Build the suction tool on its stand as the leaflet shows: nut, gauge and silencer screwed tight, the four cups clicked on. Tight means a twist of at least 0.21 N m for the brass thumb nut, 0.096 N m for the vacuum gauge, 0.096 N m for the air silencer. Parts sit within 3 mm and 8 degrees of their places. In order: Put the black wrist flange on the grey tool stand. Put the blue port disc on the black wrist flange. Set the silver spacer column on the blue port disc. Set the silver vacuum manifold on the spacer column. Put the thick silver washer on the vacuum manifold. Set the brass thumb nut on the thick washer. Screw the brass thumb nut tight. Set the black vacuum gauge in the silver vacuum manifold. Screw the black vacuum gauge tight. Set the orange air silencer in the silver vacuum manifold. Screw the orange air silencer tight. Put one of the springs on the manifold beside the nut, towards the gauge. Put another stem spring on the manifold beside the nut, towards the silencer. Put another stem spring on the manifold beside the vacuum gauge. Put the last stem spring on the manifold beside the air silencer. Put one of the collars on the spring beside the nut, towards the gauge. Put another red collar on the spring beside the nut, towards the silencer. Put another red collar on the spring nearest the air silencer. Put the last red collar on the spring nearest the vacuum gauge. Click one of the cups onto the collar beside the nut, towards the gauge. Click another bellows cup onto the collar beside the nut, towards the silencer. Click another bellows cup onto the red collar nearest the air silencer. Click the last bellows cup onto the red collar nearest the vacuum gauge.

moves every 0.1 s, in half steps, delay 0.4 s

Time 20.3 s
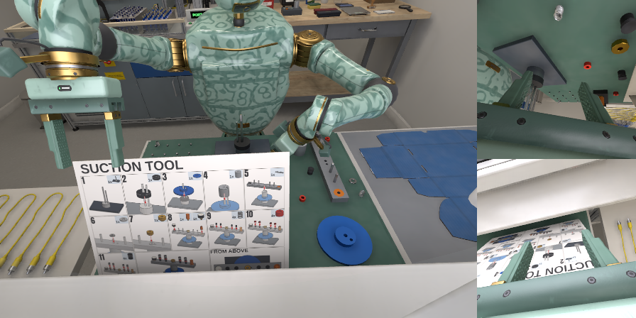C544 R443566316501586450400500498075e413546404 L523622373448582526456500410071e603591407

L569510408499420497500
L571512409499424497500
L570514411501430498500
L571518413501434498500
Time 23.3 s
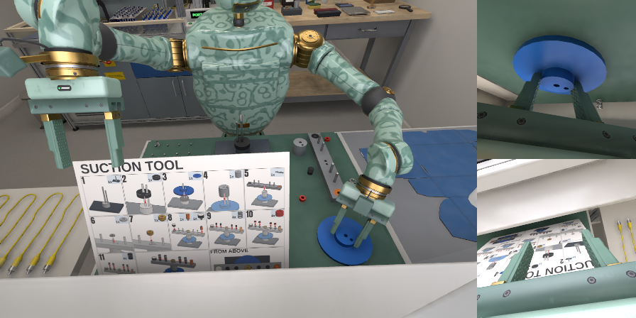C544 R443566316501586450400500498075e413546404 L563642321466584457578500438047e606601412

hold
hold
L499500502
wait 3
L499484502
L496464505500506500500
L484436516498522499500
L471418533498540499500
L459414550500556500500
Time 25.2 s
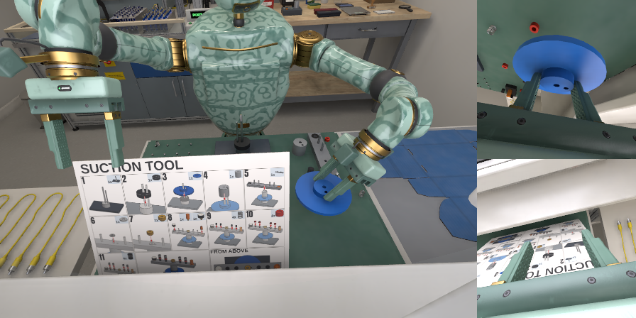C544 R443565316500586450400500498075e413546404 L545613344446584499502500400047e604584407

L439460588500588500500
L439466588500582500500
L441470586500574500500
L440476584500562500500
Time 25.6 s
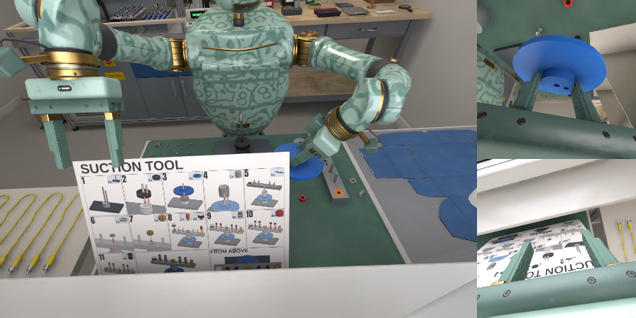C544 R443566316500586450400500498075e413546404 L531603362457584534438500422047e594573402

L444484577500550500500e453486489
L457496556500530500500
L473506533502512501500
L488506517
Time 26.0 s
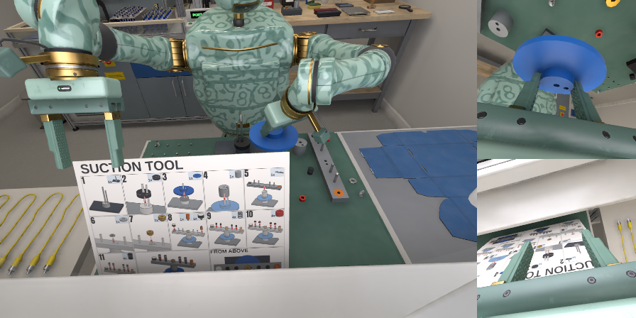C544 R443566316501586450400500498075e413546404 L519597380481584551406500465047e582564398

hold
hold
hold
L491498514
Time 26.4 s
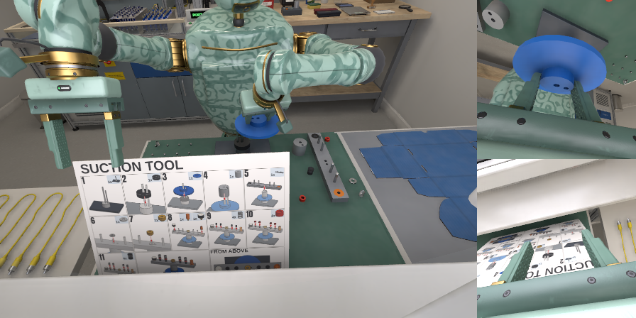C544 R443566316501586450400500498075e413546404 L512598388488584553402500479047e577565397

L483498528
L477500541
L472500548
L471502552502502501500
L470502549
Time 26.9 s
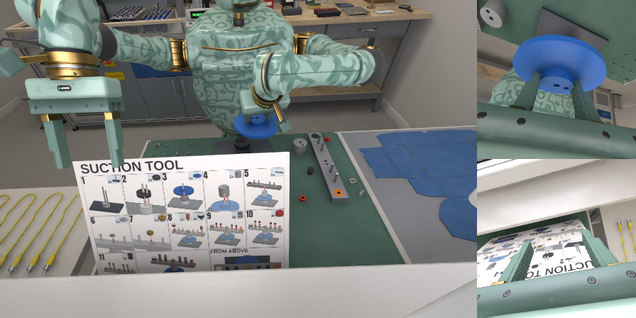C544 R443566316501586450400500498075e413546404 L511597390488584553402500479047e577566397

L471504545
L477508541
L485510527
L494510511
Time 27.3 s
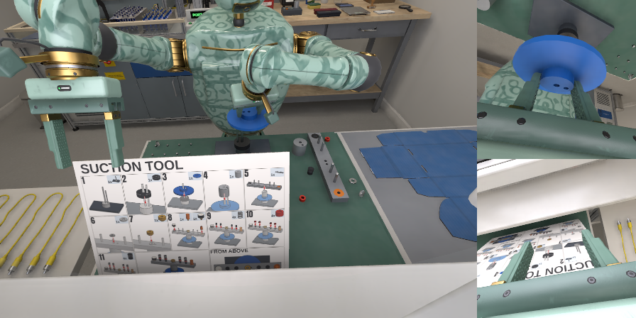C544 R443566316501586450400500498075e413546404 L505598400489584554402500479047e575570396

L499510502
L502510501
L502506501
hold
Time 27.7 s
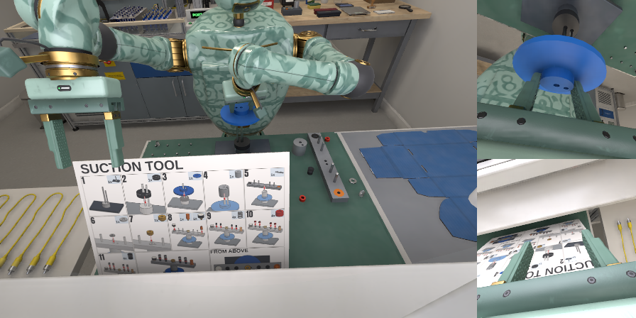C544 R443566316501586450400500498075e413546404 L500600407489584554402500480047e573574395

hold
hold
L500510500
L500524500
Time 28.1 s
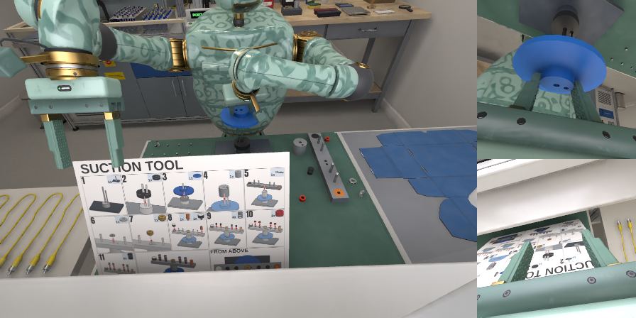C544 R443566316501586450400500498075e413546404 L501602407488583554402500479047e574575395

L499526502
L499522502
L499526502e502524501
L499534502
L500548500
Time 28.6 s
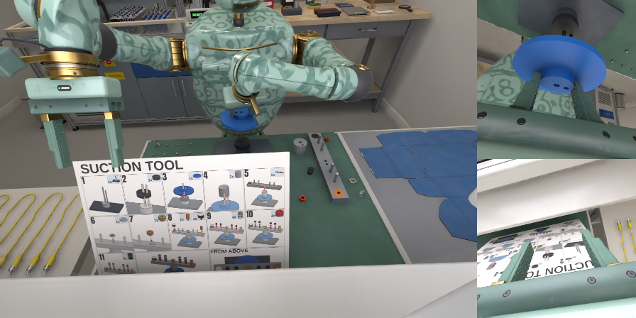C544 R443566316501586450400500498075e413546404 L500606407488583554402500479047e574577395

L502558501
L500560500
L499556502
L500542500
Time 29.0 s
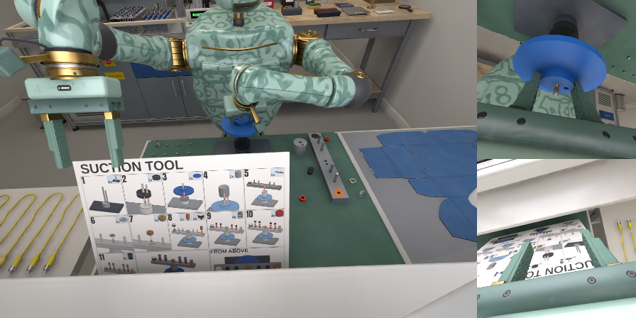C544 R443565316501586450400500498075e413546404 L500613407489583554402500479047e574583395

L502526501
hold
L499502502
hold
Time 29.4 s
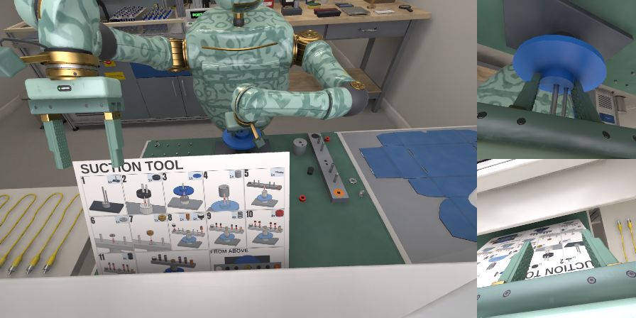C544 R443566316501586450400500498075e413546404 L500626407489583554402500480047e575589396

hold
L499500502500500500513
hold
hold
hold
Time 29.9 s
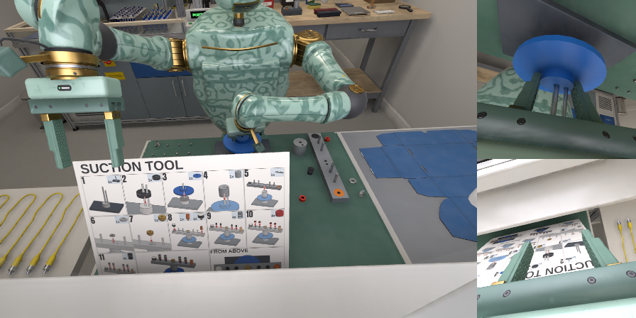C544 R443565316501586450400500498075e413546404 L501628407489583554402500480047e575590396

hold
hold
L504490489
L506478475
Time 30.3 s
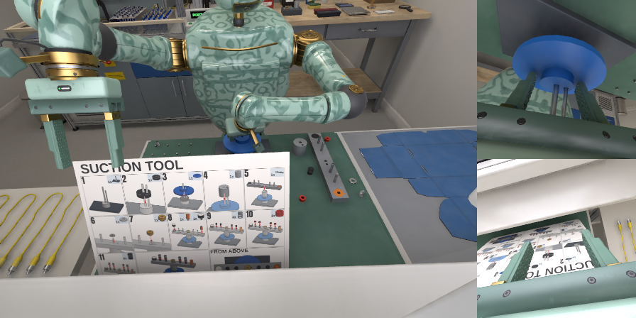C544 R443566316501586450400500498075e413546404 L500628407489583554402500480060e575590396

L509464459
L516454450498498499500
L537454468492486500500
L563462494485472495504
L582478513476456490500e604506535
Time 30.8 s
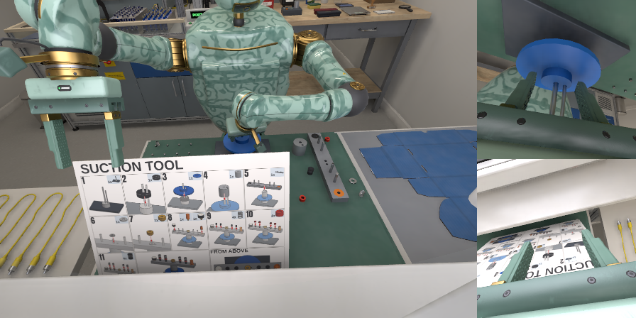C544 R443565316501586450400500498075e413546404 L502624402489583554402500480060e575586395

L589494517471444487511
L591506518470438482500
L589512517473436479500
L589518517475436473500
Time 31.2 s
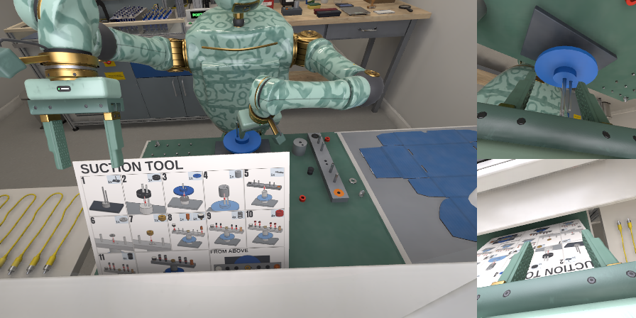C544 R443565316501586450400500498075e413546404 L514616398482589542408500461064e589582399

L593524519478438470500
L590532520484442472500
L582538519489452476500
L557538514493470483500
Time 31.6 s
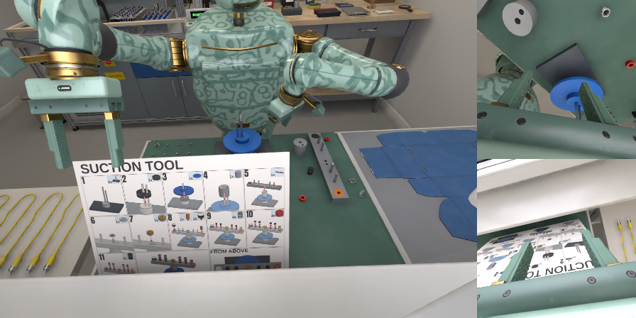C544 R443566316501586450400500498075e413546404 L533618402484598513436499423073e609582411

L529532507497486491500
L511518504
hold
hold
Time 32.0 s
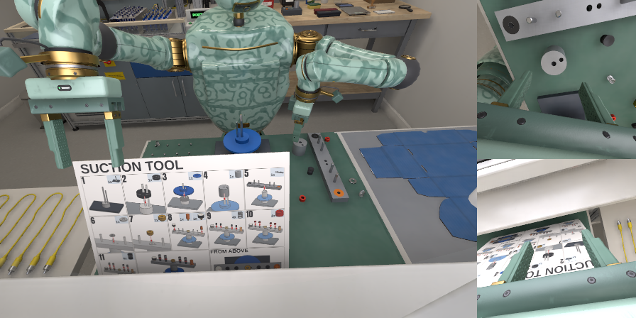C544 R443565316501586450400500498075e413546404 L549626406498600500466499406073e620582421

hold
L497516501500498500489
L497532501
L497544501
L500548500
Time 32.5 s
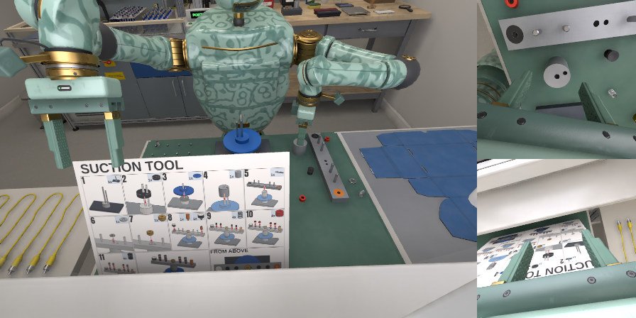C544 R443565316501586450400500498075e413546404 L551628406500600500468500405073e620582422

L500540500
L500526500
L499512502
hold
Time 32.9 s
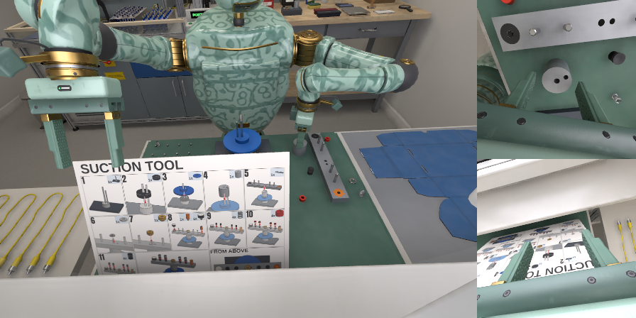C544 R443565316501586450400500498075e413546404 L550636406500600500468500405062e620587422

hold
L500498500500500500460
L500498500500500500460
L500500500500500500460
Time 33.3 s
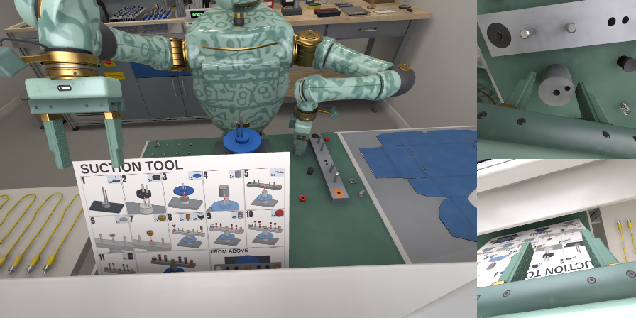C544 R443565316501586450400500498075e413546404 L550641406500600500468500405062e620589422

L499500502500500500490
L499500502500500500490
L499500502500500500490
hold
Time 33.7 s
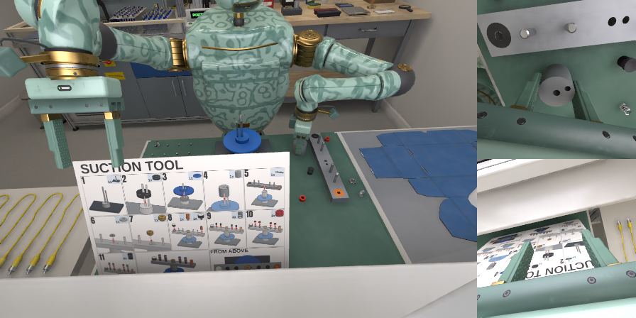C544 R443565316501586450400500498075e413546404 L550641406500600500468500405045e620589422

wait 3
L499484502500502500500
L497466501500508500500
L489438501498528499500
L478418497498550499500
L463410497501570498500
L451410495501584498500
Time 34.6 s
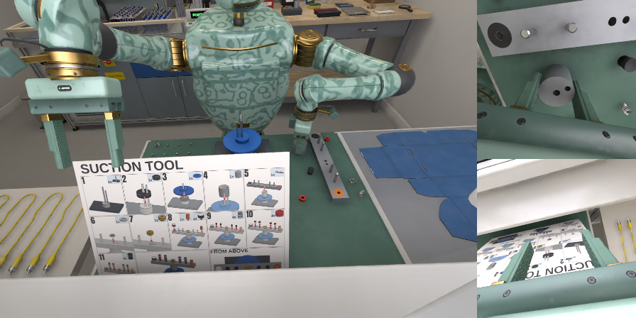C544 R443566316501586450400500498075e413546404 L550639406500600500467500406045e620587422

L441418494500592500500e443440455
L437426493500594500500e440446458
L432434491500594500500
L427438492500594500500
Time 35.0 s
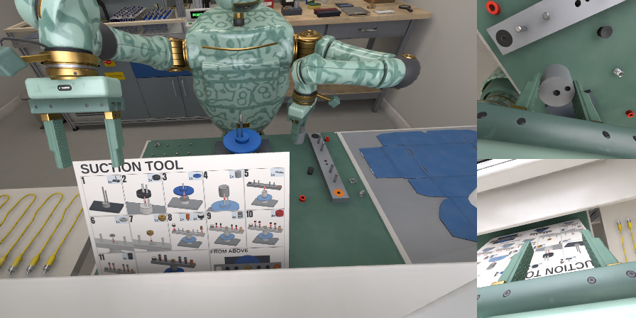C544 R443565316500586450400500498075e413546404 L544622405500600500432500427045e613574414

L421442492500594500500
L415448490500590500500
L411458489499578502500
L416468488499562502500
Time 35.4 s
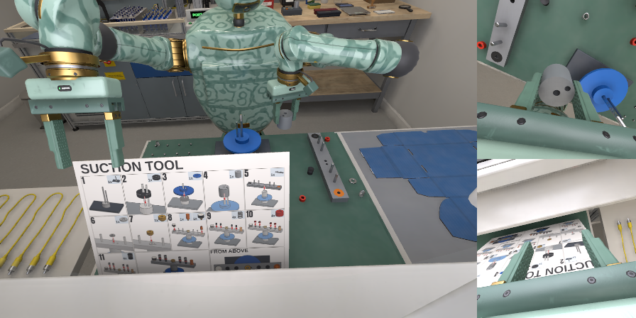C544 R443566316500586450400500498075e413546404 L530607403500600500401500488045e599562406

L438488491499538502500
L463504497497516501500
L485506500
L497502501500502500500
